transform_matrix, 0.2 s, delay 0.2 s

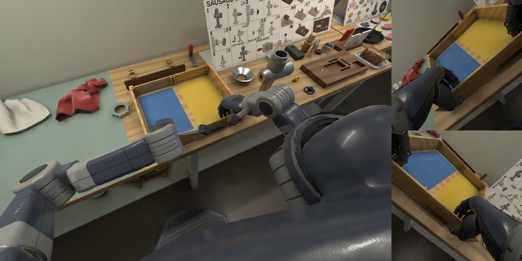R 379 -295 910, 2 1 -100, 99 13 2, 27, tips 15 27 124, 21 70 126, 4 67 125, -13 67 121, -27 67 109. L 383 -73 911, 2 -1 -100, -99 14 -3, 26, tips 15 -26 124, 21 -69 125, 5 -67 125, -12 -64 121, -28 -66 110. Base. Head -25 58. Camera 95 -31 1426, 48 -22 -85, -42 -91 0
right matrix: -0.135 0.991 0.021 0.379 0.991 0.135 0.011 -0.295 0.008 0.022 -1.000 0.910; gripper: 0.027; thumb: 0.015 0.027 0.124; index: 0.021 0.070 0.126; middle: 0.004 0.067 0.125; ring: -0.013 0.067 0.121; little: -0.027 0.067 0.109
left matrix: -0.143 -0.989 0.024 0.383 -0.990 0.143 -0.013 -0.073 0.009 -0.025 -1.000 0.911; gripper: 0.026; thumb: 0.015 -0.026 0.124; index: 0.021 -0.069 0.125; middle: 0.005 -0.067 0.125; ring: -0.012 -0.064 0.121; little: -0.028 -0.066 0.110
base: 0.000 0.000 0.000
head: -0.437 1.014

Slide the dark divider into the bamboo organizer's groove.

right matrix: -0.135 0.991 0.021 0.379 0.991 0.134 0.011 -0.295 0.008 0.022 -1.000 0.913; gripper: 0.030; thumb: 0.015 0.024 0.125; index: 0.021 0.069 0.125; middle: 0.004 0.069 0.125; ring: -0.013 0.069 0.122; little: -0.027 0.071 0.109
left matrix: -0.142 -0.990 0.024 0.384 -0.990 0.142 -0.013 -0.073 0.009 -0.025 -1.000 0.913; gripper: 0.030; thumb: 0.015 -0.025 0.124; middle: 0.004 -0.069 0.125; ring: -0.012 -0.070 0.121; little: -0.028 -0.072 0.110
head: -0.438 1.012
